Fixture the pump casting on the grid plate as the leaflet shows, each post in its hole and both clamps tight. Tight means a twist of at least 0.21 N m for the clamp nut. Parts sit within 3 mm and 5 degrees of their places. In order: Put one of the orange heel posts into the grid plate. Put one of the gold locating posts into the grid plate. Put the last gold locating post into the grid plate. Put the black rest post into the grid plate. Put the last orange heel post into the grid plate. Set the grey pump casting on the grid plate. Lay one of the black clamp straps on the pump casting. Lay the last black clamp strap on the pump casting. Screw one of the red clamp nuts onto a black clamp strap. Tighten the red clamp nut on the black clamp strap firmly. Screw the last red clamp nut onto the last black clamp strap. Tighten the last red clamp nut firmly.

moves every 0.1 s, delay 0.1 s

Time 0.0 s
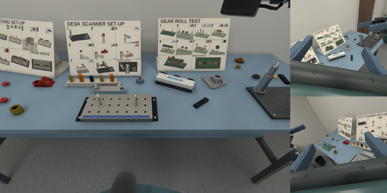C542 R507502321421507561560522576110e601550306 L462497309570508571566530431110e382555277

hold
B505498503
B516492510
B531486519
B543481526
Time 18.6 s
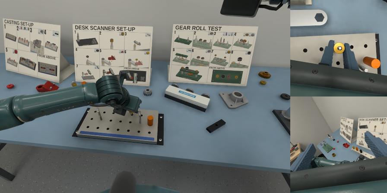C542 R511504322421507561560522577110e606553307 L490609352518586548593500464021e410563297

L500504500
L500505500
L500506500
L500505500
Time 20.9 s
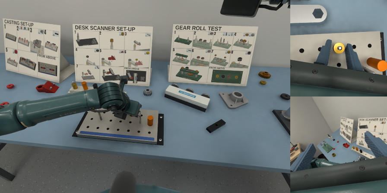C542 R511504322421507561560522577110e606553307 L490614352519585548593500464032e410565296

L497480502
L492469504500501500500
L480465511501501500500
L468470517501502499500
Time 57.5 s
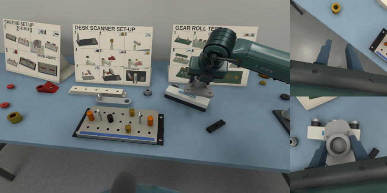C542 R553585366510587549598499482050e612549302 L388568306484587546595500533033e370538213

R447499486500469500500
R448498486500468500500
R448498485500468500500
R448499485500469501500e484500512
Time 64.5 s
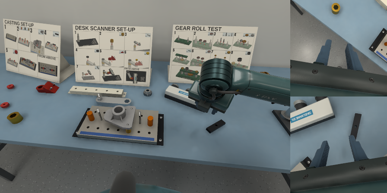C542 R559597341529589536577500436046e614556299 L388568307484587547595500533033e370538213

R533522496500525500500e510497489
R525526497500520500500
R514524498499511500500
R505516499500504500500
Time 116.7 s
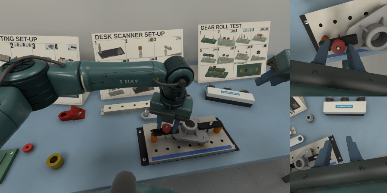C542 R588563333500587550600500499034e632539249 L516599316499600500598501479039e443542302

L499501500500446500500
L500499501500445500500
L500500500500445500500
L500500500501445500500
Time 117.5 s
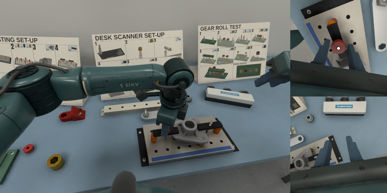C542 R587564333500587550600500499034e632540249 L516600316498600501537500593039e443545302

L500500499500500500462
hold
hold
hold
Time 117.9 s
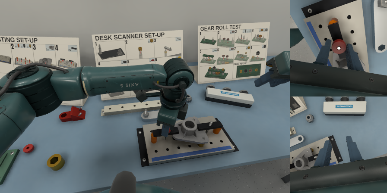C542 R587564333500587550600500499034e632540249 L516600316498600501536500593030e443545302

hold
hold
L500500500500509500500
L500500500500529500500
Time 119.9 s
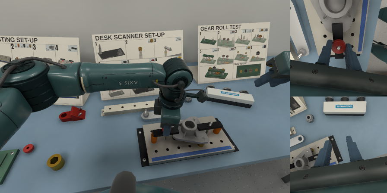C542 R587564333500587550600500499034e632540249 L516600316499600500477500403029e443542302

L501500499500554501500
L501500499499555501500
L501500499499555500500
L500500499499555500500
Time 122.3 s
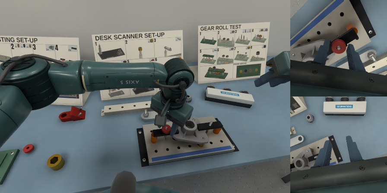C542 R587564333500587550600500499034e632540249 L516600316498600500418498557039e444541302

L500500500500446500500
L500500500500445500500
L500500499500445500500
L500500499501445500500e500503500
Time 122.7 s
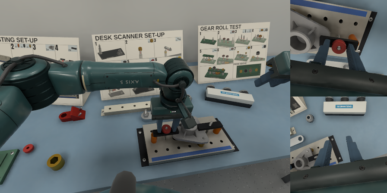C542 R587564333500587550600500499034e632540249 L516600316498600499402498482039e443541302

L500499500501446500500
L500500500500446500500
L500500500500445499500
L500500500500445499500
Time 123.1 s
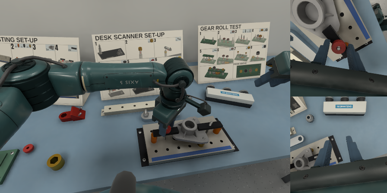C542 R587564333500587550600500499034e632540249 L516600316499600499443499418039e443542302

L500500500500446500500
L500500500500445500500
L500500500501445500500
L500500500501445500500
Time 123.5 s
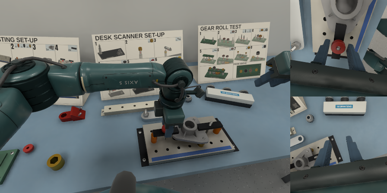C542 R587564333500587550600500499034e632540249 L516600315499600499518500402039e443542302

L499500500500446500500
L500500500500446500500
L500500501500446500500
L500500500501445500500
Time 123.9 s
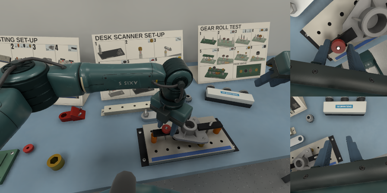C542 R587564333500587550600500499034e632540249 L516600315499600500582501443039e443542302

L500499500501445500500
L500499500500446500500
L500500501500446499500
L500500500500445500500
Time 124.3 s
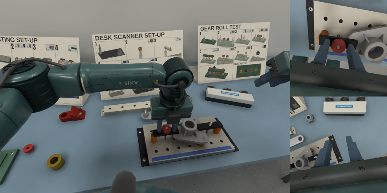C542 R587564333500587550600500499034e632540249 L516600316499600500598501518039e443543302

L500500500500447500500
L500500500500463500500
L500500500500484500500
hold
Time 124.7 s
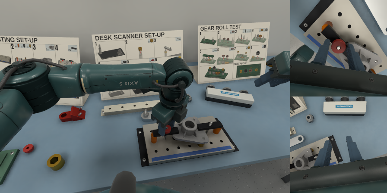C542 R587564333500587550600500499034e632540249 L516600316499600500570500572039e443543302

L500500500500500500462
L500500500
hold
hold
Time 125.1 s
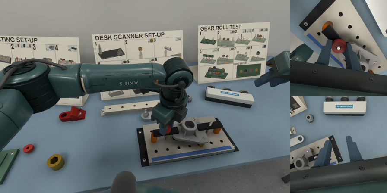C542 R587564333500587550600500499034e632540249 L516600316499600500569501572029e443543302

L500500500500501500500
L500500500500518500500
L500500500500539500500
L500500500500551500500
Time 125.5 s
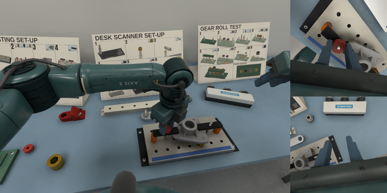C542 R587564333500587550600500499034e632540249 L516600316499600500580501559029e443543302

L500500500500554500500
L500500500500555500500
L500500500500555500500
L500500500500554500500
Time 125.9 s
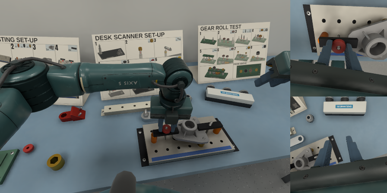C542 R587564333500587550600500499034e632540249 L516600316500600501599501486029e442542302

L500500500500554501500
L501500500500555501500
L501500500500555501500
L500500500500555501500
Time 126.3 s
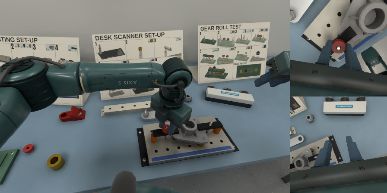C542 R587564333500587550600500499034e632540249 L516600316500600500560500420029e442542302

L500500500500554501500
L500500500500554501500
L500500500500555501500
L500500500500555500500
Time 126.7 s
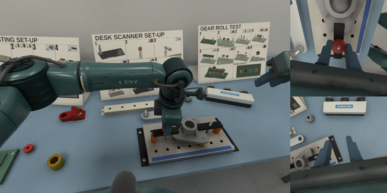C542 R587564333500587550600500499034e632540249 L516600316499600500487500401029e443541302

L500500499499554500500
L500500499499554500500
L500500499499555501500
L500500499499555501500
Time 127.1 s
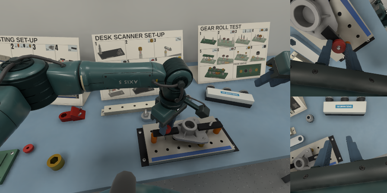C542 R587564333500587550600500499034e632540249 L516600316499600500421499439029e443541302

L500500500499555501500
L500500500499554501500
L500500500499554501500
L500500500500555501500
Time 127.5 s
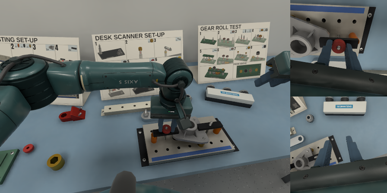C542 R587564333500587550600500499034e632540249 L516600316499600500401499513029e443541302

L500500500500555501500
L500500500500555501500
L500500500500553501500
L500500500500537501500
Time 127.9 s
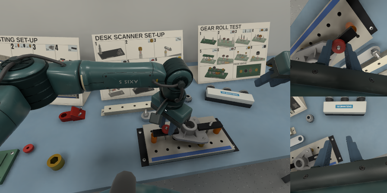C542 R587564333500587550600500499034e632540249 L516600316499600500439500579029e443541302

L500500500500516501500
hold
hold
L500500500501500501510
L500500500501500501509
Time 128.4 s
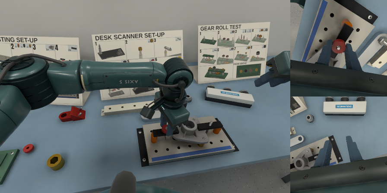C542 R587564333500587550600500499034e632540249 L516600316499600500459500591029e443541302

hold
L500500500500500500500
L500500500500492500500
L500500500500472500500
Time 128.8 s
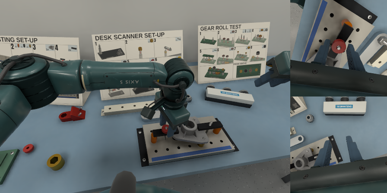C542 R587564333500587550600500499034e632540249 L516600316498600500460499591038e443540302

L500500500500454500500
L500500500500446500500
L500500500500446500500e501505500
L500500499501446500500
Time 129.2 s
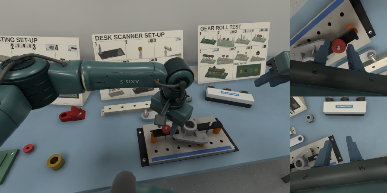C542 R587564333500587550600500499034e632540249 L516600316498600500417498556038e444540302

L500501499501445500500
L500500500500445500500
L500500500500445500500
L500500500500446500500
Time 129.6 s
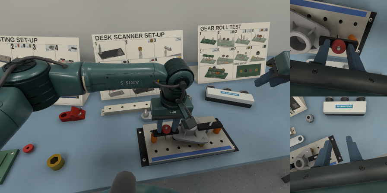C542 R587564333500587550600500499034e632540249 L516600316498600499402498482038e443542302

L500500500501446500500
L500500500501446500500
L500500500500445500500
L500500500500445500500
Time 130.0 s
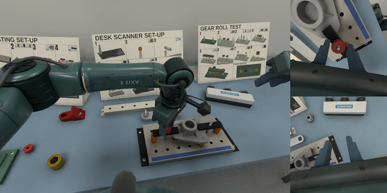C542 R587564333500587550600500499034e632540249 L516600316498600499443498418038e443542302

L500500500500445500500
L500500500501446500500
L500500500501446500500
L500500500501445500500
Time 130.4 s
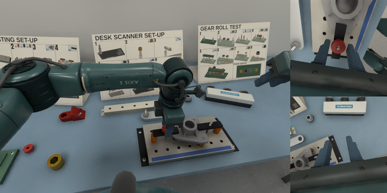C542 R587564333500587550600500499034e632540249 L516600316499600499518499402038e443542302

L500500500500445500500
L500500500500445500500
L500500500500446500500
L500500500501446500500
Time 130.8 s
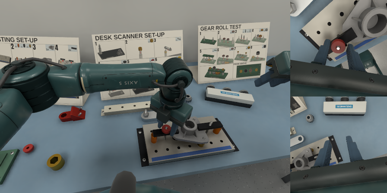C542 R587564333500587550600500499034e632540249 L516600316499600499583500444038e443543302

L500500501501446500500
L500500501500445500500
L500500500500445500500
L500500500500445500500
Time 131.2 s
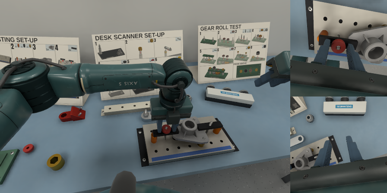C542 R587564333500587550600500499034e632540249 L516600316500600500598500518038e443543302

L500500500500454500500
L500500500500474500500
L500500500500491500500
hold
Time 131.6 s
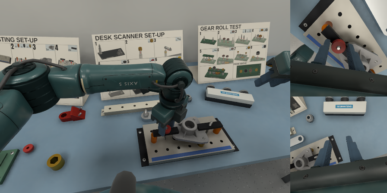C542 R587564333500587550600500499034e632540249 L516600316499600500570500572038e443543302

L500500500500500500462
hold
hold
hold
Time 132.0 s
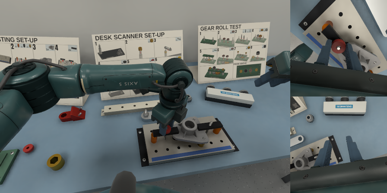C542 R587564333500587550600500499034e632540249 L516600316499600500569500573030e443543302

L500500500500509500500
L500500500500528500500
L500500500500545500500
L500500500500552500500
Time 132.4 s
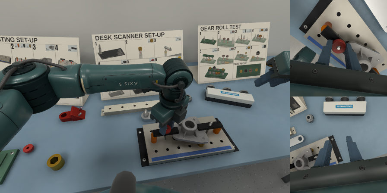C542 R587564333500587550600500499034e632540249 L516600316499600500580500560028e443543302

L500500500500554500500
L500500500500554500500
L500500500499554500500
L500500500499554500500
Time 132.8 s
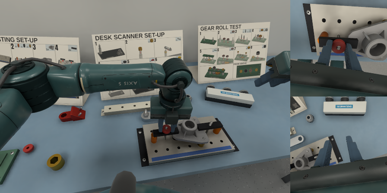C542 R587564333500587550600500499034e632540249 L516600316500600500599500488028e442543302

L500500500500554500500
L500500500500554500500
L501500500500554500500
L501500500500553500500
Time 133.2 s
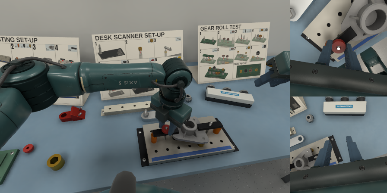C542 R587564333500587550600500499034e632540249 L516600316499600499563500422028e443542302

L500500500499553500500
L500500499499554500500
L500500499499554500500
L500500499499554500500
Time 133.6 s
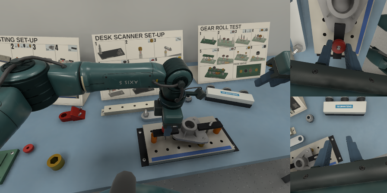C542 R587564333500587550600500499034e632540249 L516600316499600499491499400028e443542302

L500500499499554500500
L500500499499554500500
L500500499499553501500
L500500499499553501500
